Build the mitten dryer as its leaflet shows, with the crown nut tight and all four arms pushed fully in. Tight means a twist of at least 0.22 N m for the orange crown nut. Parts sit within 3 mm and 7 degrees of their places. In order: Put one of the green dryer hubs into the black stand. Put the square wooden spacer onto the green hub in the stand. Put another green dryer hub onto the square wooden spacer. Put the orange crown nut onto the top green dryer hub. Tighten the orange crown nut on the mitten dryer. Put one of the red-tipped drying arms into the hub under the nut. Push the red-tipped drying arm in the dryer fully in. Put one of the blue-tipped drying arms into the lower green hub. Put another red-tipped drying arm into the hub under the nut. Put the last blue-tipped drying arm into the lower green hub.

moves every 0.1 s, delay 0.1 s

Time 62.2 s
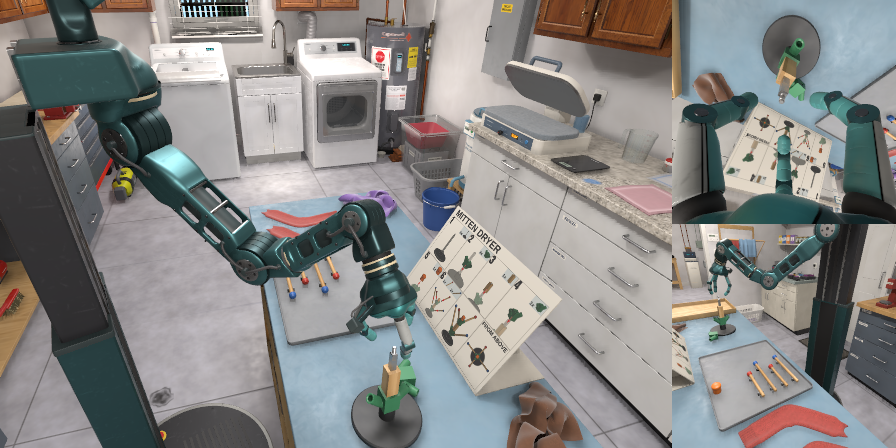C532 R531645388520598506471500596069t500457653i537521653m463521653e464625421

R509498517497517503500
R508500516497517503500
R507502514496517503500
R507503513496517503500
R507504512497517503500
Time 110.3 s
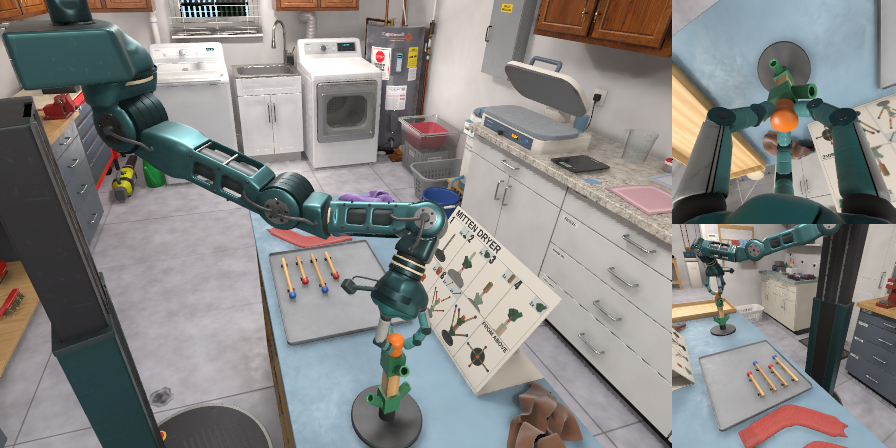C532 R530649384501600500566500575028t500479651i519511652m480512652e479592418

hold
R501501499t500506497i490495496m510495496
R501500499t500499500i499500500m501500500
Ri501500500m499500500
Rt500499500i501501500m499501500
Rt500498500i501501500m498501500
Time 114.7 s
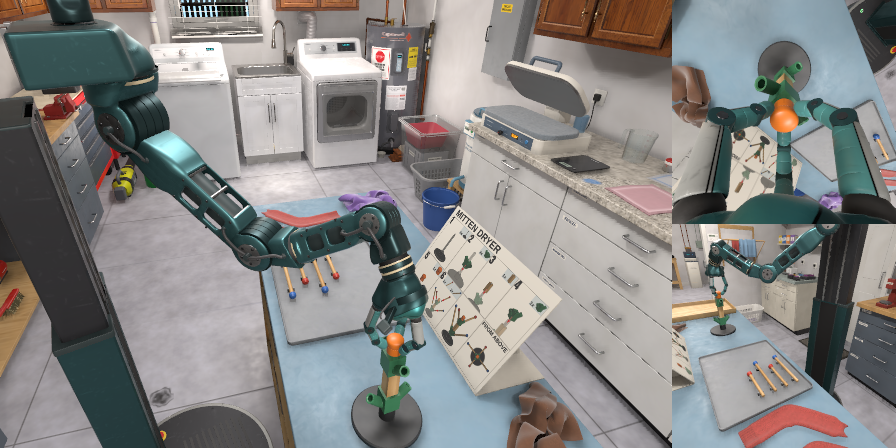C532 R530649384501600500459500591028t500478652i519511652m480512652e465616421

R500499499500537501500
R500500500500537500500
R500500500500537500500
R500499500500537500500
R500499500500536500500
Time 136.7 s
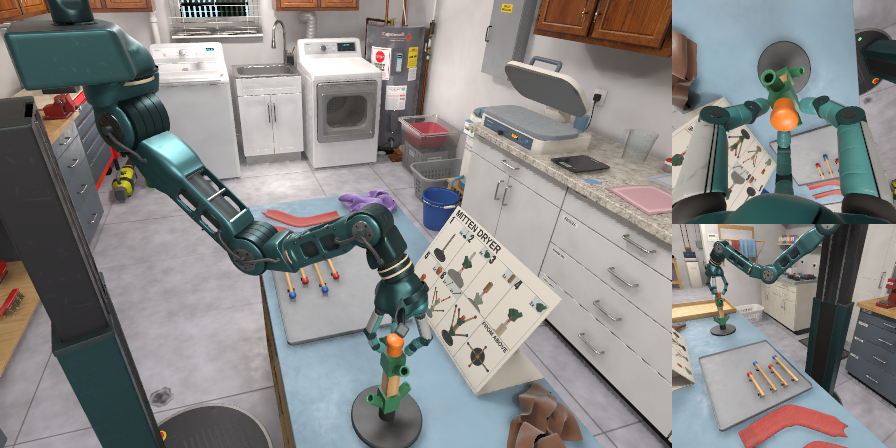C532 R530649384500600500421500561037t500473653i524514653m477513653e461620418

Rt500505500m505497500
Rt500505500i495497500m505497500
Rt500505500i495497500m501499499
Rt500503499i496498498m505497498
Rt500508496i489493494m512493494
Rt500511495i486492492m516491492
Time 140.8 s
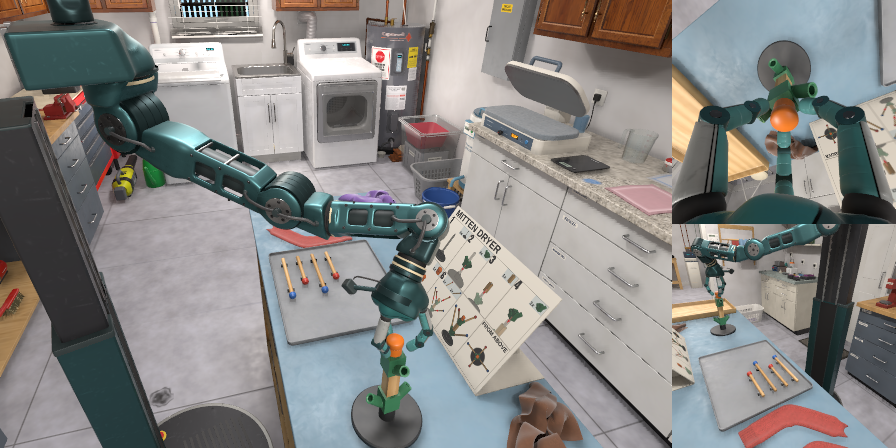C532 R530650384501600500567500575041t500471652i525514653m475514653e479592418

R500500501500466500500
R499500501500458500500
R499499500500452500500
R499500500500447500500
R499501500500445500500
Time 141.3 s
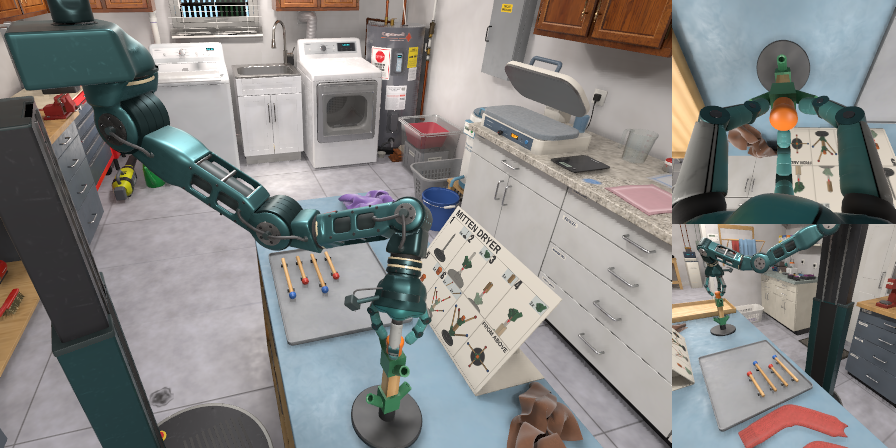C532 R530649384500600501504499600041t500471652i525514653m475514653e469611421

R499501499499445500500
R499500499499445500500
R500500500500454500500
R500500500500474499500
hold
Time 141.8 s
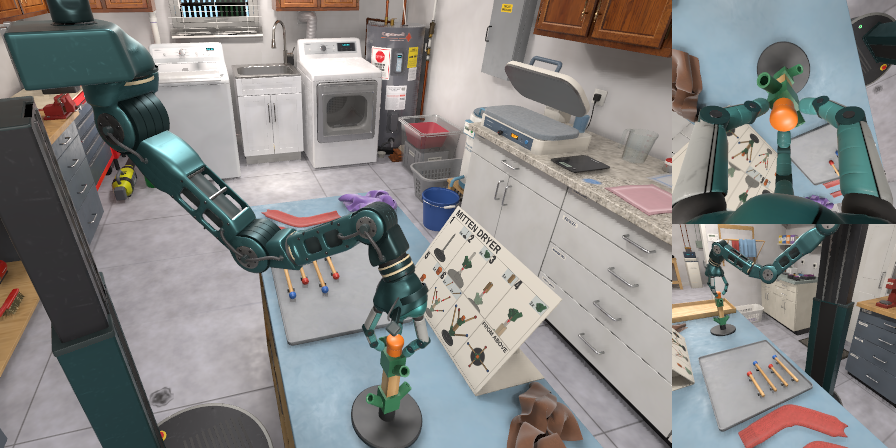C532 R530649384500600500421500562041t500471652i525514653m475514653e461620419

R500500500
hold
Rt500504500i496498500m505497500
Rt500505500i495497500
Rt500505500m505497500
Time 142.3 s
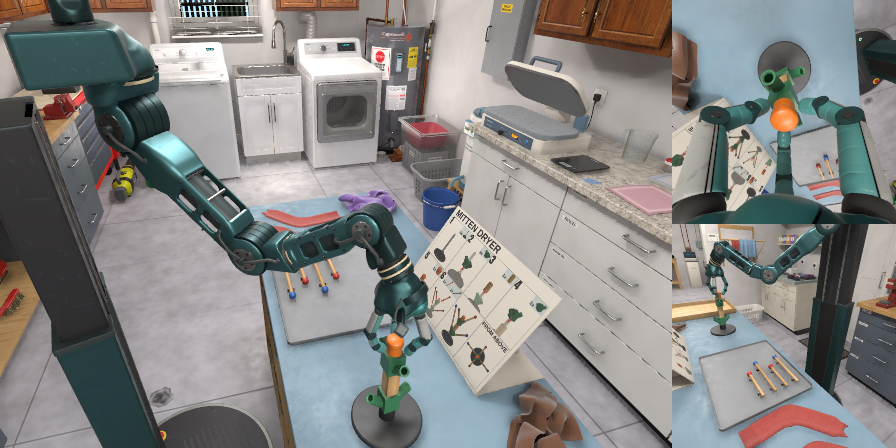C532 R530649384500600500421500561035t500474652i523513653m478513653e461620419

Rt500505500i495497500m506497499
Rt500505500i495497500m501499499
Rt500502499i496498498m505497498
Rt500508496i489494494m512493494
Rt500511495i486492492m516491492
hold
Rt500510496
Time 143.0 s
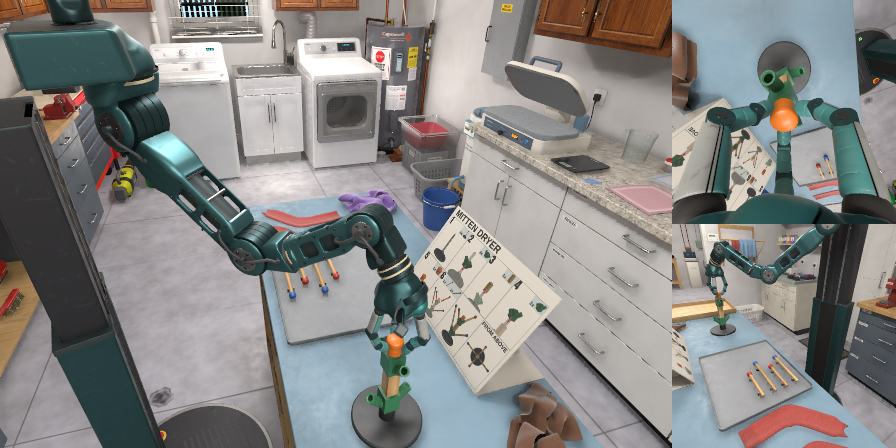C532 R530650384500600500421500561029t500478652i520511652m480511652e461620419

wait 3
R499500500500502500500
R499500500500515500500
R499500500500529501500
R500500500500536501500
R500500500500537500500t500511495i486492493m515491493
R499500500500537500500t500510496i487493494m514492494
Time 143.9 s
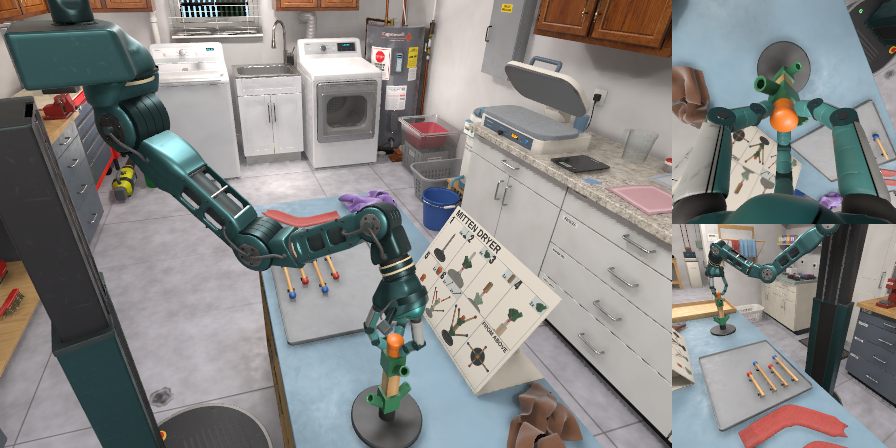C532 R530650384500600500453500588029t500478652i519511652m480511652e465616421

R500500500500536500500
R500499500500536500500
R499499500500536500500
R500500500500537500500
R500500501500537501500
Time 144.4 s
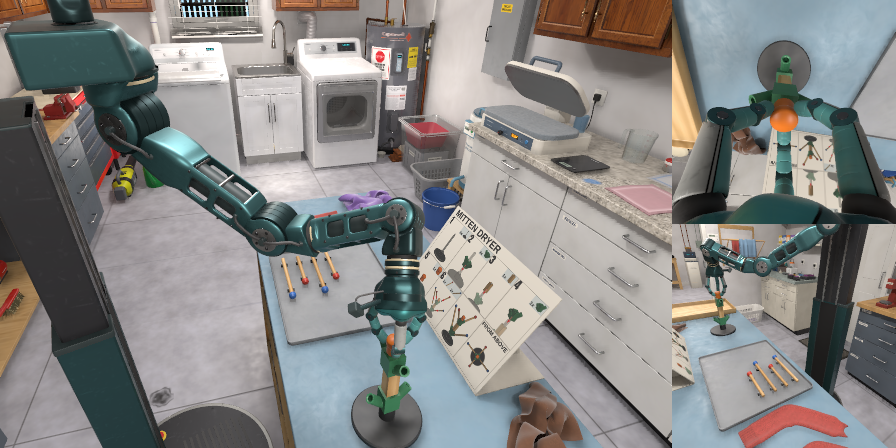C532 R530650384501600500520500598029t500478652i519511652m480511653e473606421

R500500501500536501500
R500500500500534500500
R500500500500522500500
hold
hold
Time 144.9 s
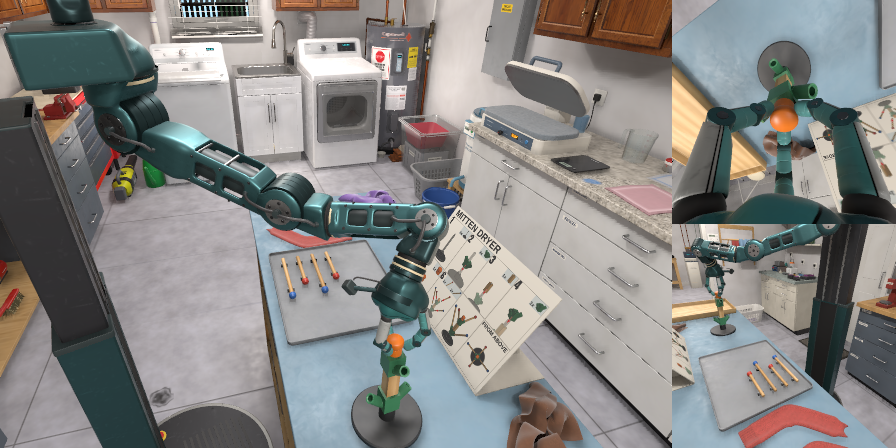C532 R530650384500600500567500574029t500478652i520511652m480511653e479591418

hold
Rt500505498i493496497m507496497
R500499500t500499500i499500500m501500500
Ri501500500m499500500
Rt500498500i501501500m499501500
Rt500498500i502501500m498501500
Rt500497500i502501500m498501500
Rt500496500i504502500m496502500
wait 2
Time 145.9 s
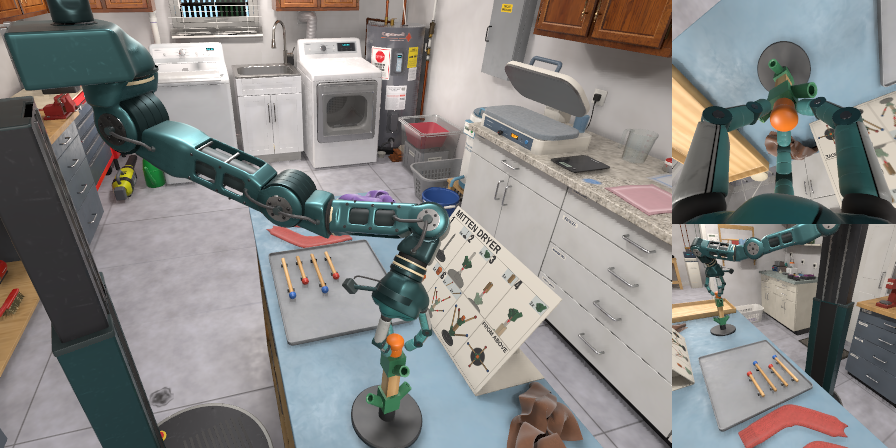C532 R530649384500600500567500574040t500472652i524514653m476514653e479591418

hold
hold
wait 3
R500500501500483500500
R500500501500466500500
R500500501500457500500
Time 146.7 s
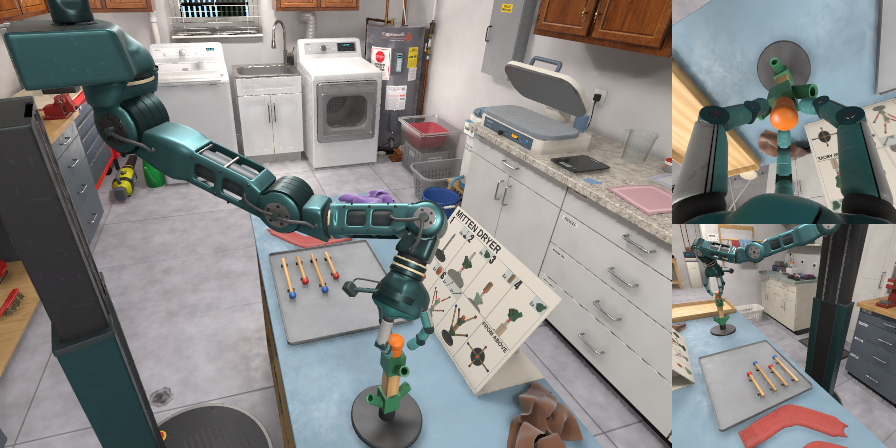C532 R530649384500600500540500592042t500471652i525515653m475515653e476599420

R500500501500452500500
R499500501500447500500
R499500499500445500500
R499500498500445499500
R499501499500445499500
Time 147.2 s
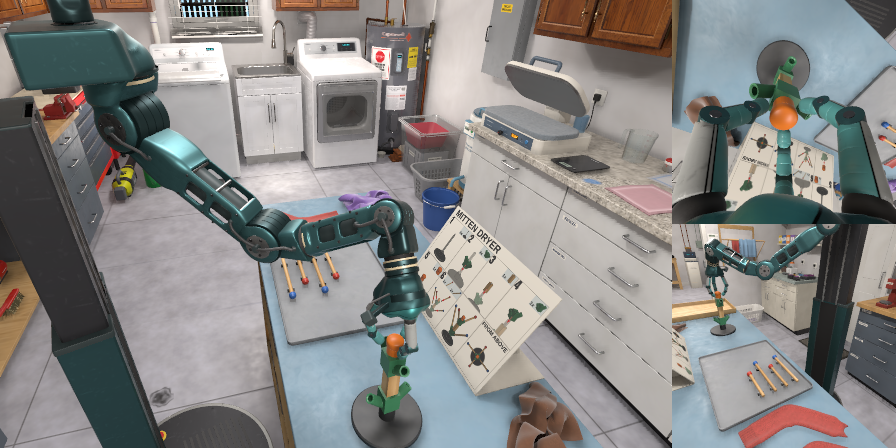C532 R530649384500600500445500584042t500471652i525515653m475515653e465616421

R499500500500454500500
R500500500500475500500
R500500499500492499500
hold
hold
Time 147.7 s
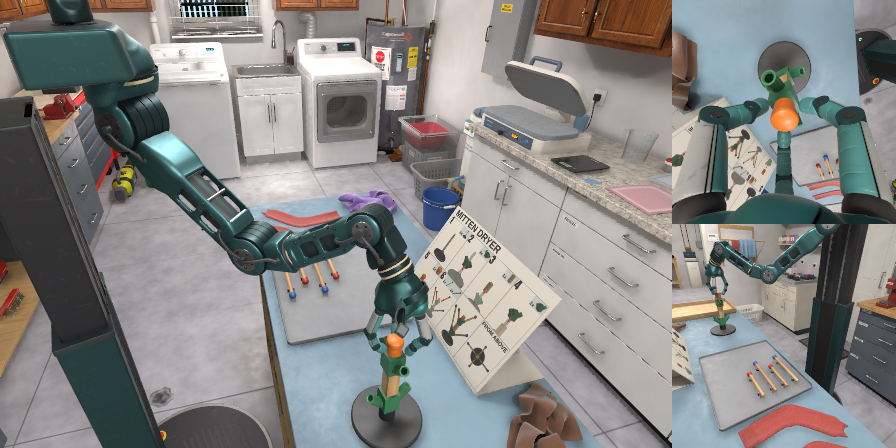C532 R531649384500600500421500561042t500471652i525515653m475515653e461620419

Rt500504500i496498500m505497499
Rt500505500i495497500
Rm505497500
Rt500505500i495497500m504497500
Rt500505500i495497500m501500500
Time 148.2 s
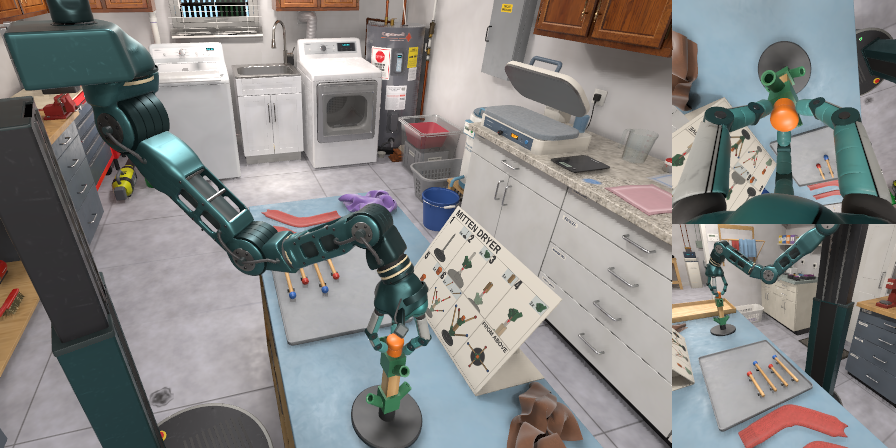C532 R530649384500600500421500561032t500477653i521512653m478513653e461620418

Rt500502500i499500499m500500499
Rt500504498i493496497m508495497
Rt500510495i486492492m516491493
Ri485491493m516491493
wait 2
Rt500510496i485492493
hold
Rt500511495i485491492
Ri484491492m516491492
hold
Ri483491492
R500500500500506501500t500512495m517491492
R500500500500520501500i483490491m517490491
R500500500500531500500i482490491m518490491
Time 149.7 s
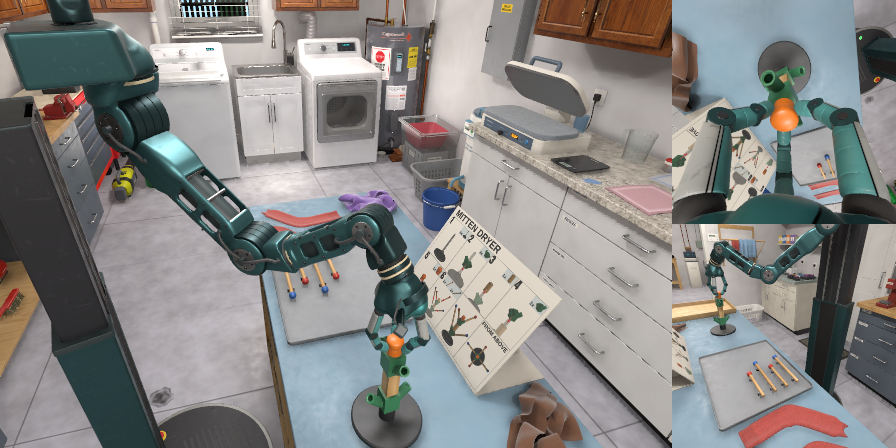C532 R530650384500600500426500567028t500478652i520511652m480511652e462619419

R500500500500536500500t500513494
R500500500500537500500i481489490m519489490
R500500500500537500500t500514494
R500500501500536500500
R500500501500536501500
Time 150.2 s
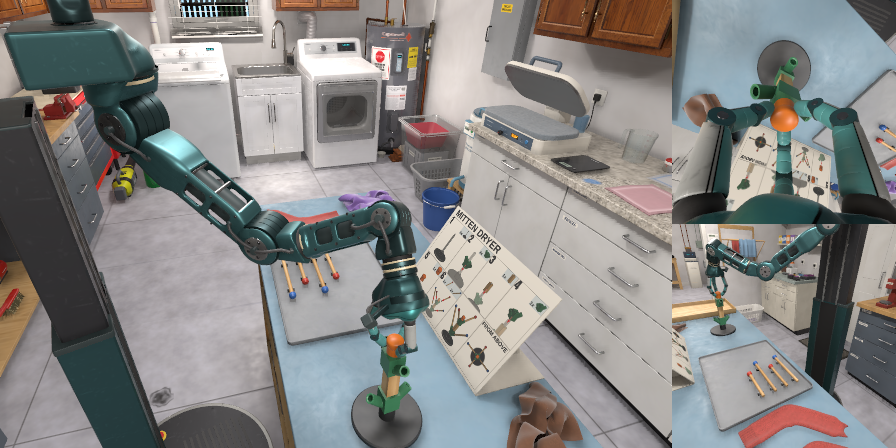C532 R530650384501600501483499599028t500478652i520511652m480511652e469612421

R500500500500537501500
R500500500500537500500
R500500500500537500500
R501500500500536500500
R501500500500531501500
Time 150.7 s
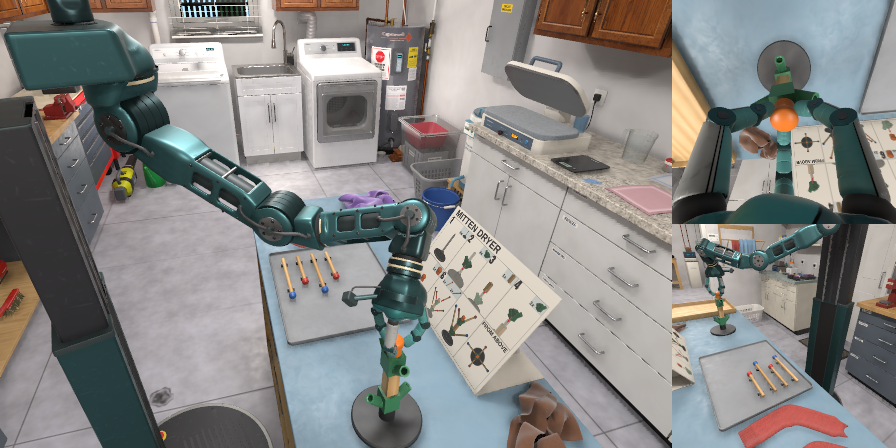C532 R530650384501600500549499587028t500478652i520511652m481511652e477597419

R500499500500517500500
R500499500500505500500
hold
hold
Rt500509497i488493495m512494495
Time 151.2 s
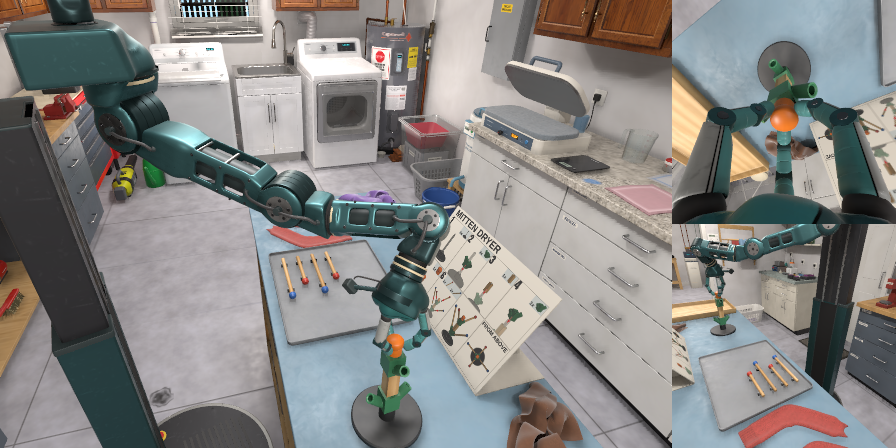C532 R530650384500600500567500574028t500478652i520511652m481511652e479591418

Rt500501499i498499499m502499499
Rt500499500i501500500m499500500
Rt500499500i501501500m499501500
Rt500498500i501501500m499501500
Rt500498500i502501500m498501500
Rt500495500i504502500m496502500
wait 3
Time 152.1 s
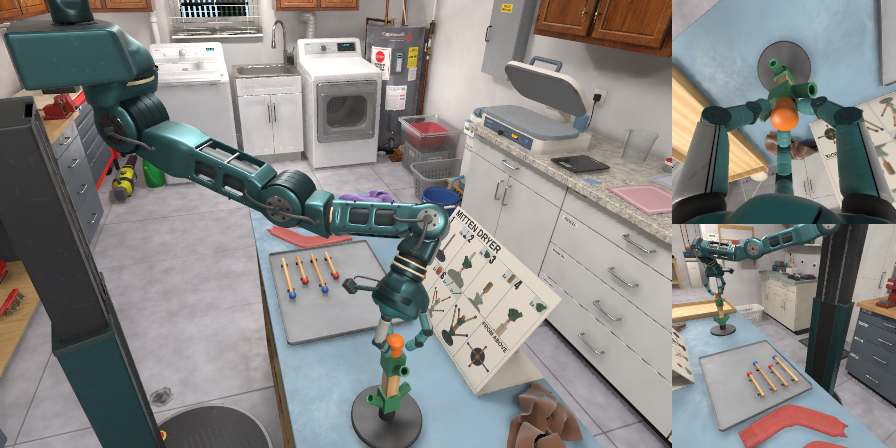C532 R530649384500600500567500575042t500471652i526515653m475515653e479591418

hold
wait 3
R500500501500483500500
R500500501500467500500
R499501501500458500500
R500500500500451500500
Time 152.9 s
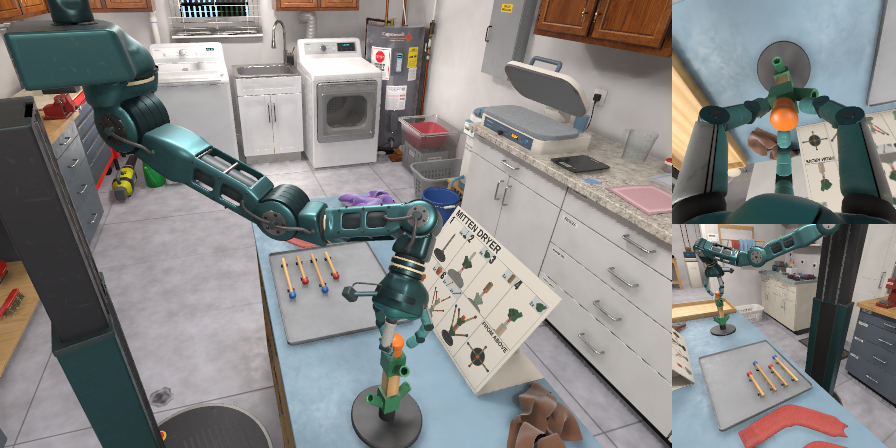C532 R530650384500600501523499597042t500471652i526515653m475515653e474603421

R499500500500446500500
R499500500500445500500
R499500500500445500500
R499500500500446499500
R499500499500454499500
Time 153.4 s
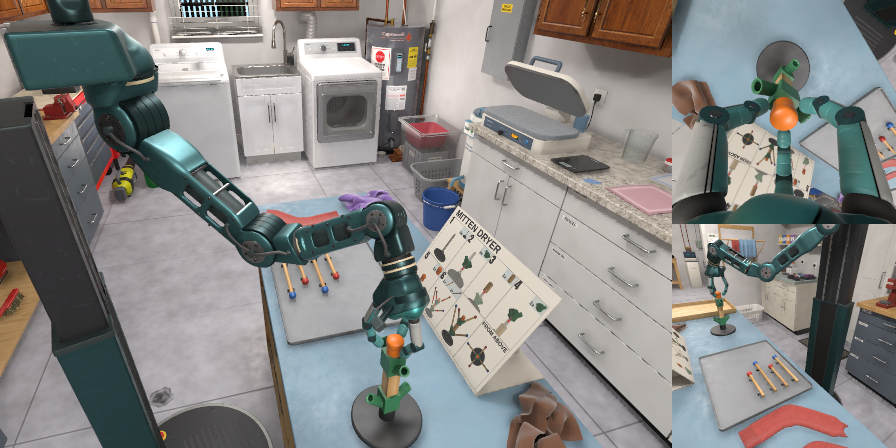C532 R530649384500600500430500572042t500471652i526515653m475515653e463618420

R500500499500474499500
hold
hold
hold
Rt500504500i495497500m504497500
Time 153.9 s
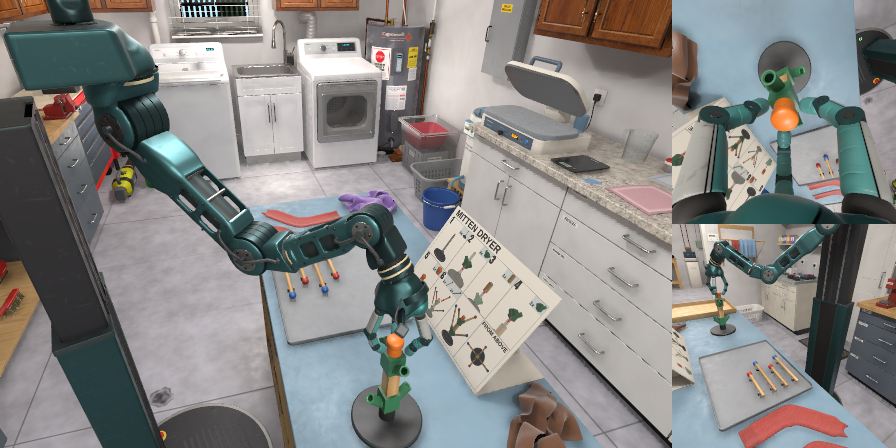C532 R531649384500600500421500561042t500471652i526515653m475515653e461620418

R499500500t500505500m505497500
Rt500505500i495497500
Rt500505500i494497499m505497499
Rt500505500i494497499m502499499
Rt500502499i496498498m504498498
Rt500507496i489494494m511494495
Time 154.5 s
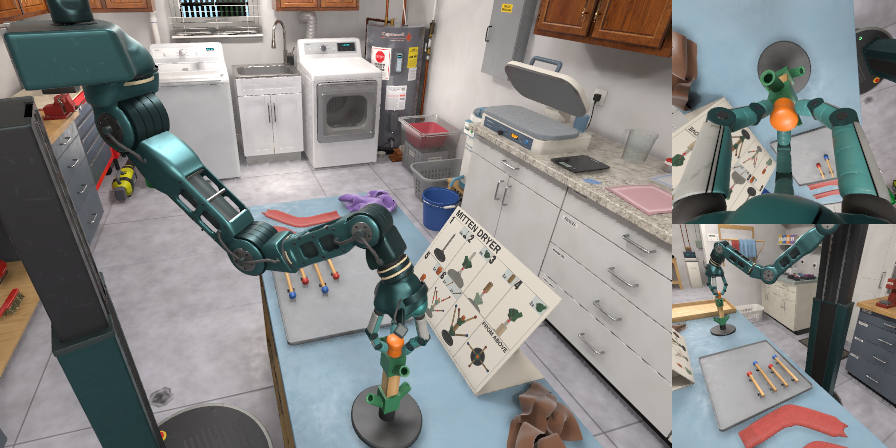C532 R530650384500600500421500562029t500477652i519511652m480511652e461620418

Rt500511495i485491492m515491493
Ri486492493
Rt500510496
hold
Ri486492493
hold
Rt500511495i485491492m515491493
Ri484491492
R500500500500505500500t500512495m516491492
R500500500500519500500
R500500500500532501500i483490492
R500500500500537501500i483490491
R500500500499537500500t500513494m517490491
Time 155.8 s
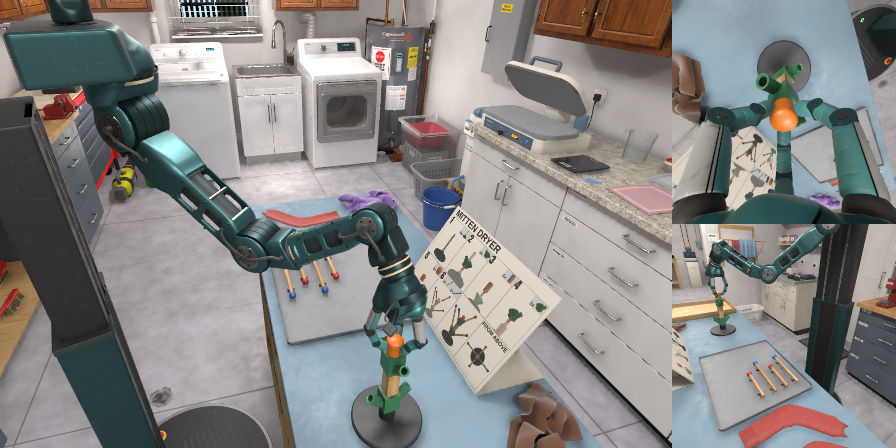C532 R530650384500600501445499584028t500478652i519511652m480511652e464617420

R500500499499536500500t500514494i482489490m518489490
R500500499500537500500i481489490
R500500499500537500500
R500500499500537501500
R500500499500536501500
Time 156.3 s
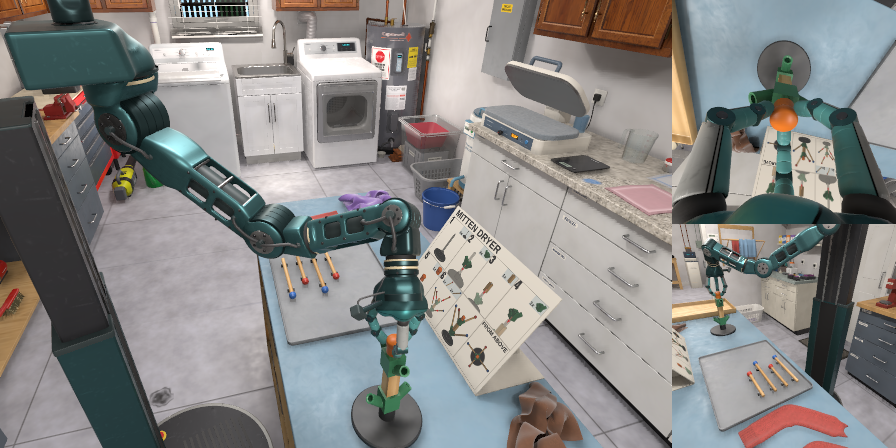C532 R530650384501600500510500599028t500478652i519511652m481511652e472607421

R500500499500537500500
R500500499500537500500
R500500499500531500500
R500500499500517500500
hold
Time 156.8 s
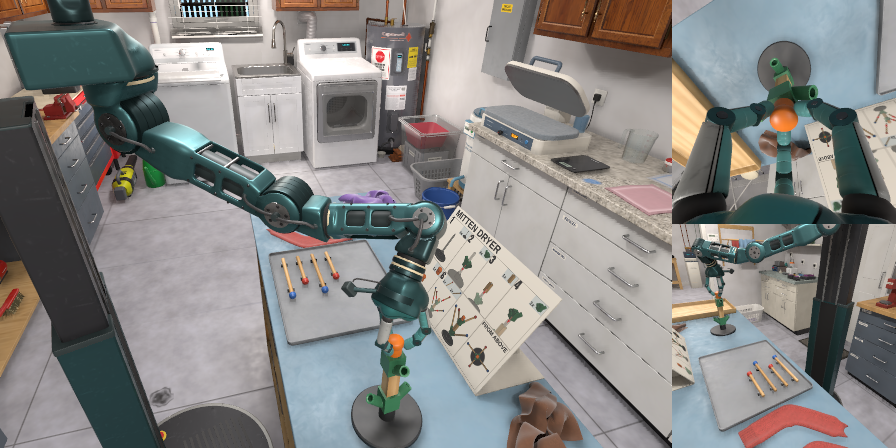C532 R530650384500600499567501574028t500478652i519511652m481511652e479591418

hold
Rt500512495i484491492m516491493
Rt500505498i493496497m507496497
Rt500499500i501500500m499500500
R499499499t500499500
Rt500498500i501501500m499501500
R500500500t500498500i501501500m499501500
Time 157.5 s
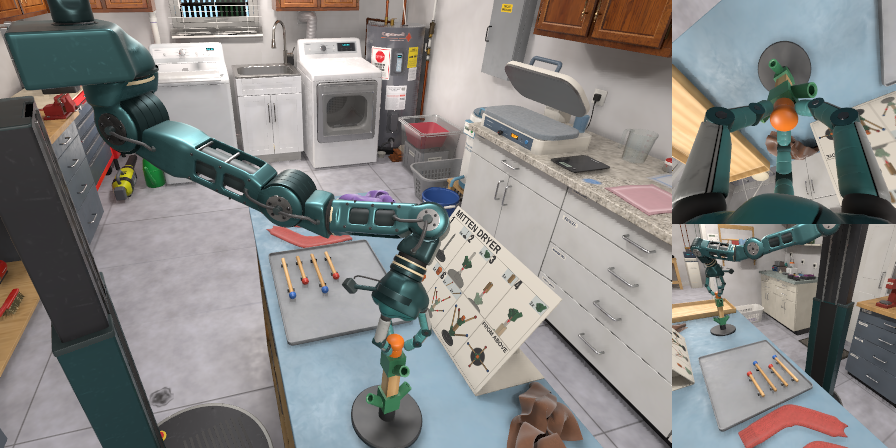C532 R530649384500600500567500574032t500476652i521512653m479512652e479592418

Rt500496500i503502500m497502500
R500500500t500497500i503502499m497502499
hold
Rt500499500i502501500m499501500
Rt500499500
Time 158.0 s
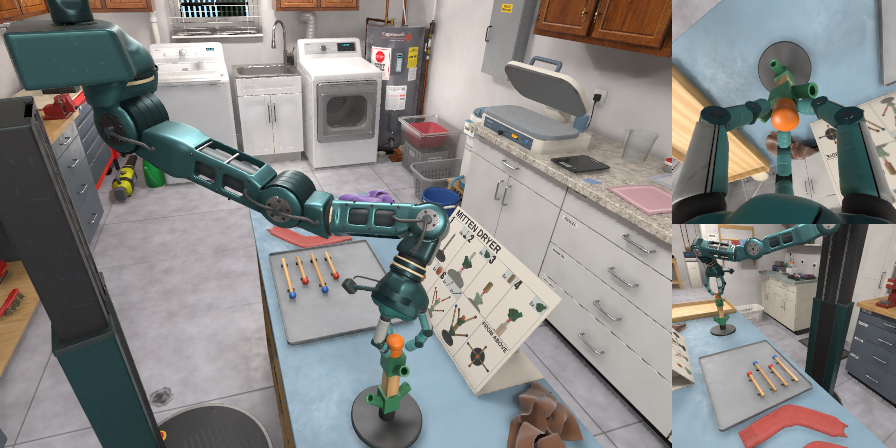C532 R530649384500600500567500574041t500471652i525515653m475514652e479591418

hold
Rt500499500
Rm499500500
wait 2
R500500500500482500500
R500500500500465500500
R499501501500456500500
R500500501500450500500
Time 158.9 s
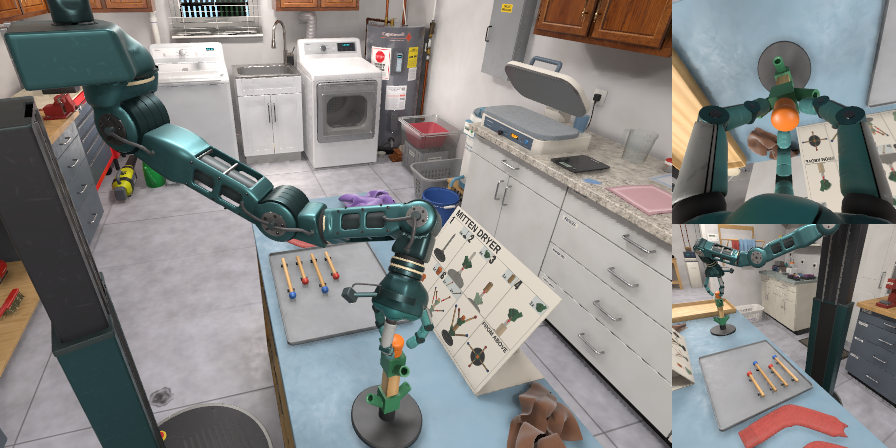C532 R530650384500600500522500598042t500471652i525515653m475515652e474604421

R500500501500446500500
R499500500500445500500
R499501499500445500500
R499500498500445500500
R499500498500456499500
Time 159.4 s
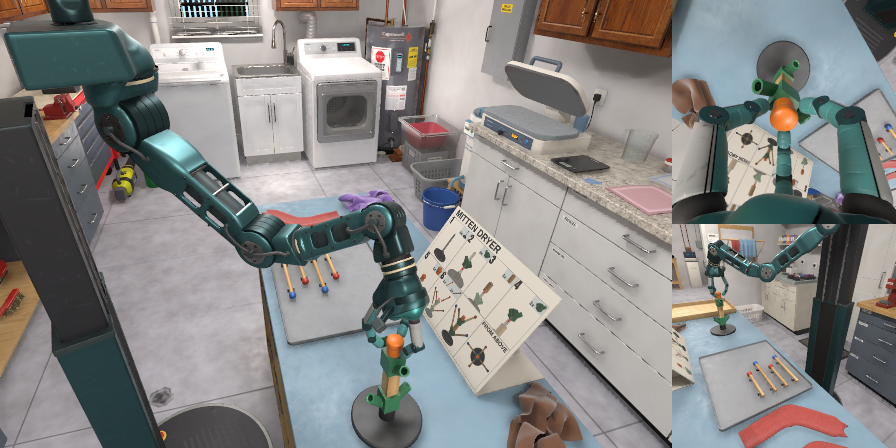C532 R530650384499600500435499576042t500471652i525515653m475515652e463618420

R500500500500477499500
hold
hold
Rt500501500i498499500m502499500
R499500500500500500500t500504500i496497500m504498500
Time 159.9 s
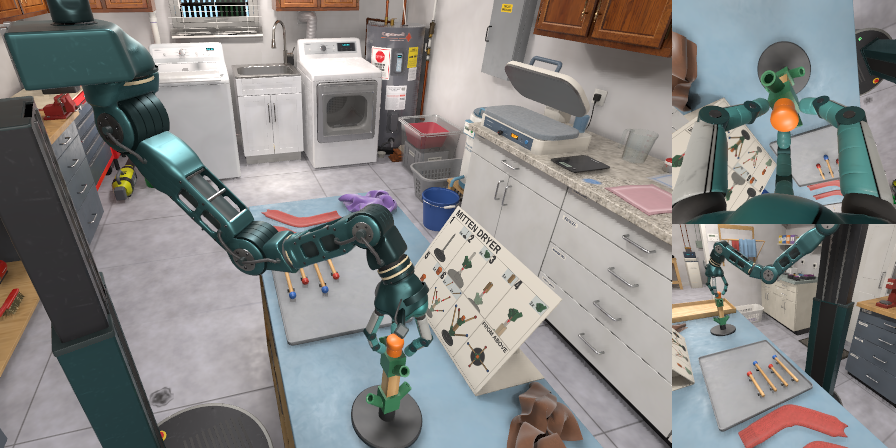C532 R530650384500600500421500562041t500471652i525515653m475515652e461620418

hold
Rt500504500i495497500m504498500
Rt500504500i495497500m504498500
Rt500504500m501499500
Rt500499500i499499499
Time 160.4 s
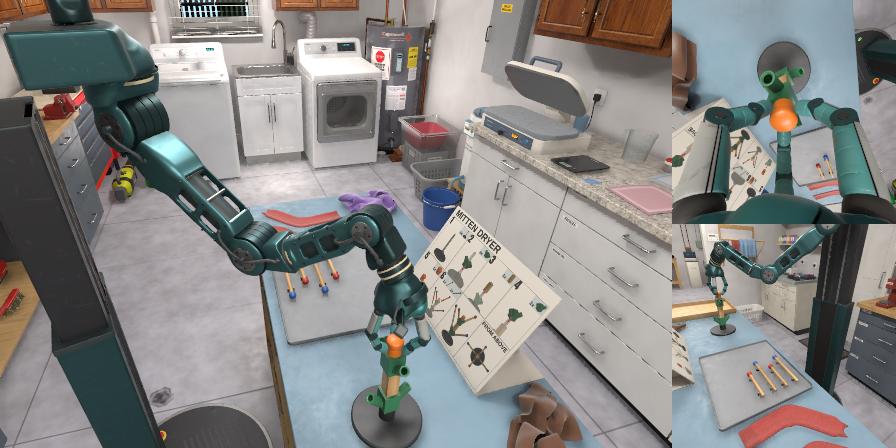C532 R530650384500600500421500561030t500477652i519511652m479512653e461620418

Rt500505498i492495496m508495497
Rt500510495i485492492m515491492
Ri486492493m514492493
hold
Rm513492494
Ri486492493
Rt500510496m514492493
hold
Ri485491493m515491493
Rt500511495i485491492
R501500500500502500500i484491492m516491492
R501500500500514500500
R501500500500528500500t500512495i483490491m517490491
R501500501500535500500t500513494i482490490m518489490
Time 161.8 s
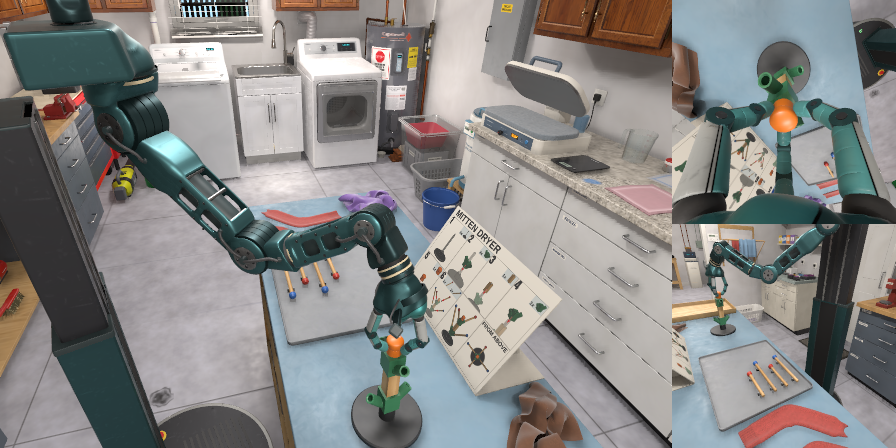C532 R530650384500600500441500580028t500478651i519511652m480512652e463619420

R501500501500536500500
R501500500500537500500
R501500500500537500500
R501500500499537500500
R501500500499537500500
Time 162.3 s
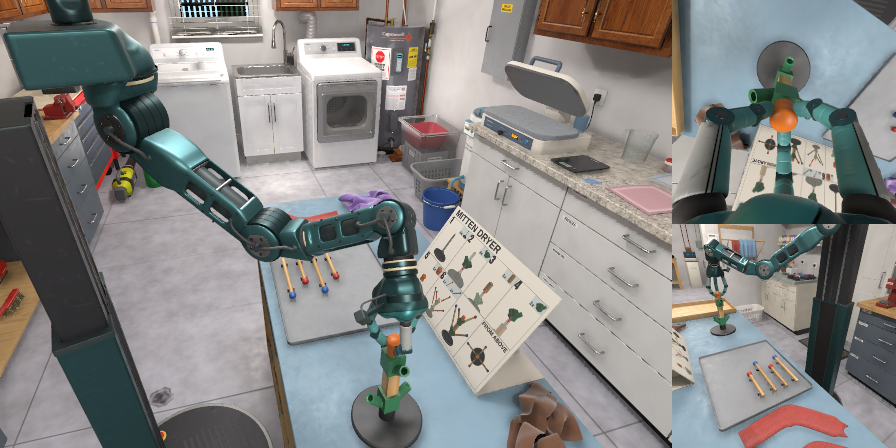C532 R530650384501600500504500600028t500478651i519511652m480512652e469611421

R501500500500537500500
R501500500500537501500
R501500500500537501500
R501500500500536500500
R501500499500524500500
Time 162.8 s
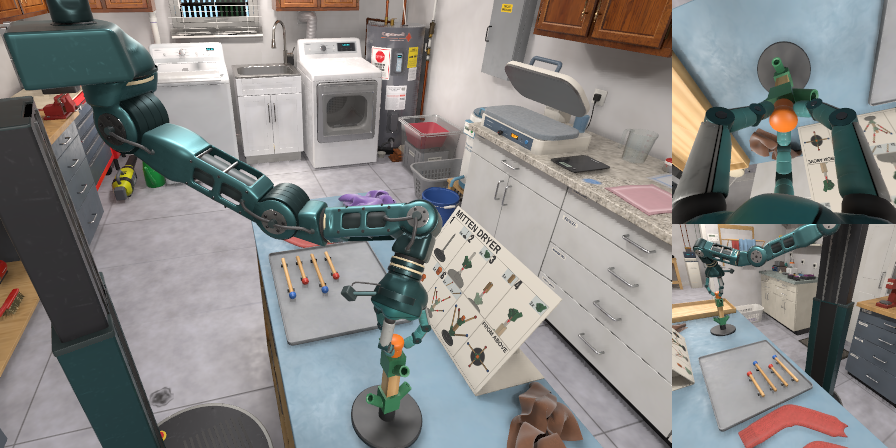C532 R530650384500600500561500580028t500478651i519511652m480511652e478595419

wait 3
Rt500507497i490494495m510494495
Rt500501500i499499500m501499500
Rt500499500i501500500m499500500
Rt500499500i501501500m499501500
Rt500498500i501501500m498501500
Rt500498500i502501500m498501500
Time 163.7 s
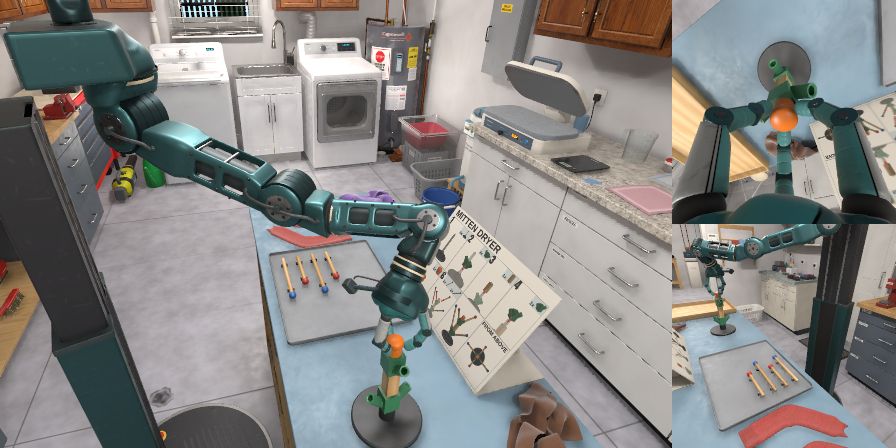C532 R530650384500600500567500575032t500476652i521512652m479512652e479591418

R500501500t500497500m498501500
Rt500499500i501501499
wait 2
Rt500499500i502501500m499501500
Rt500498500
Rt500498501i502501501
Rt500498501
Rm499501500
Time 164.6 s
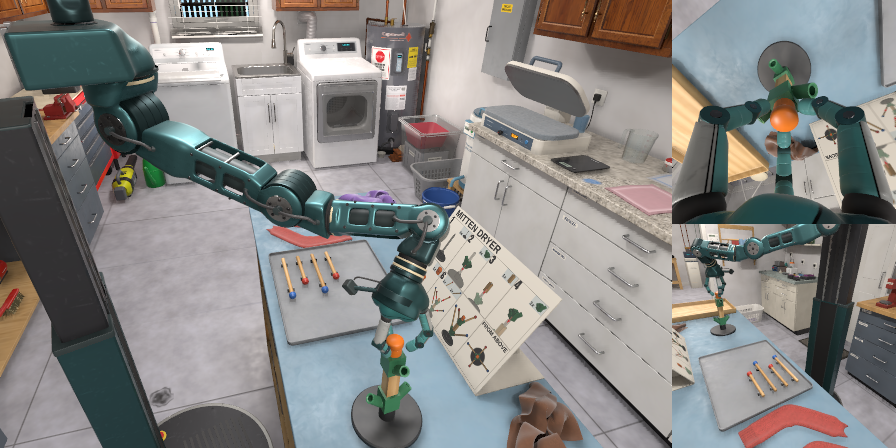C532 R530650384500600500567500575041t500471653i525514653m475514652e479591418

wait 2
R500500501500484500500
R500500501500468500500
R499500501500459500500
R500499500500453500500
R499500500500447500500
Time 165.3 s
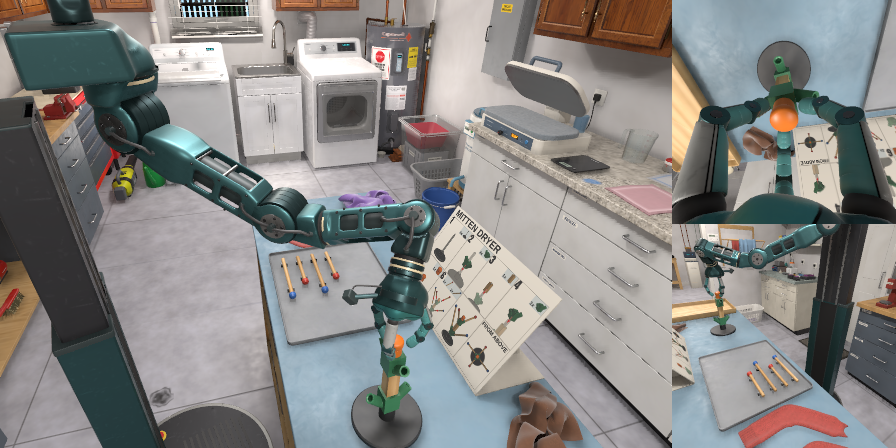C532 R530650384500600500525500597041t500471653i525514653m475515652e472607421

R499500500500445500500
R499500500500445500500
R499500499500445500500
R499500499500452499500
R500500499500472499500
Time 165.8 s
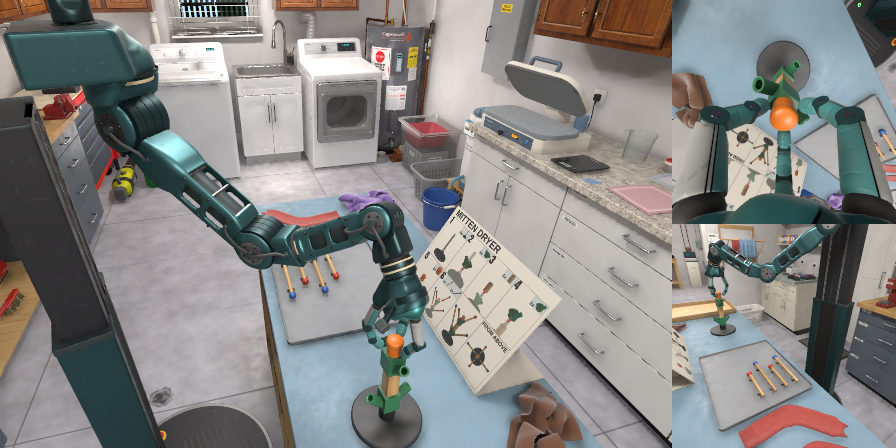C532 R530650384500600500426500567041t500471653i525514653m475515652e462619419

R500500500
hold
hold
Rt500504500i496498500m503498500
Rt500505500i495497500m504498500
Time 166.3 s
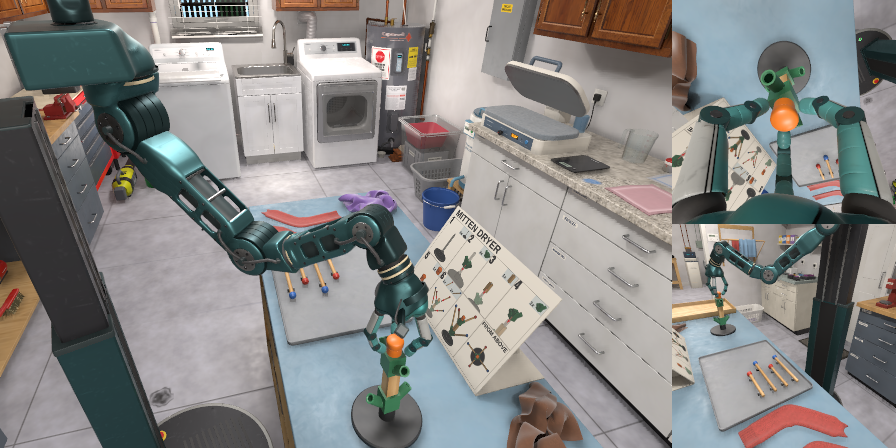C532 R530650384500600500421500561041t500471653i525514653m475515652e461620419

Rt500506500
Rt500505500i495497500m504498500
Rt500501500i498499500m504498501
Ri499500499m504498500
Rt500504499i496498498m502499499
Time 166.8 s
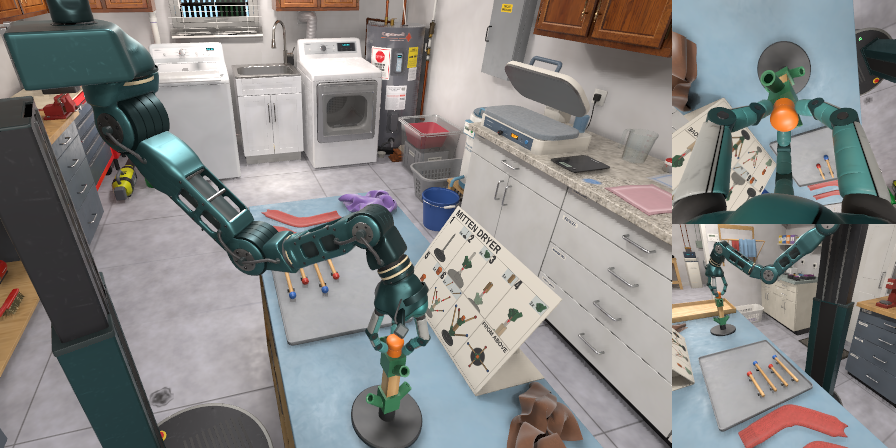C532 R530650384500600500421500562031t500476653i521512653m480512653e461620419

Rt500510496i488493494m508495495
Rt500514494i484490492m512493493
hold
Rt500512495i485491493
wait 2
R499500500500511500500
R499500500500523500500
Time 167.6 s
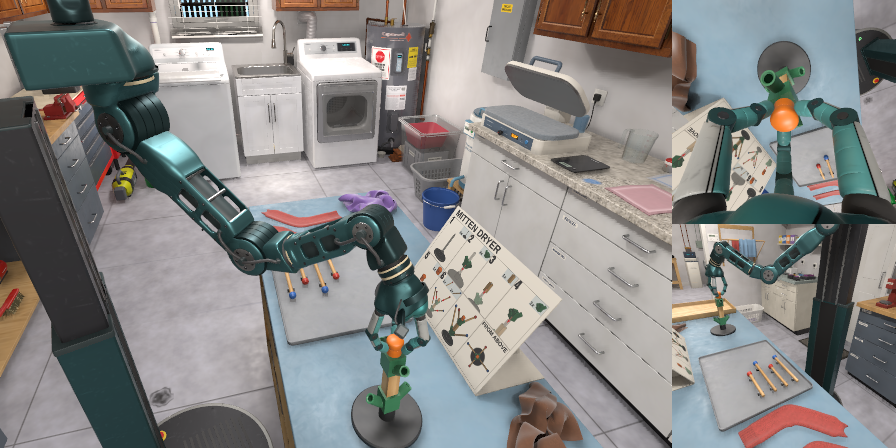C532 R530650384500600500422500563028t500478652i520511652m480511652e462620419

R500499500500527500500
R500499500500526500500
R500499501500517500500
R500499500
Ri485491493m513493494
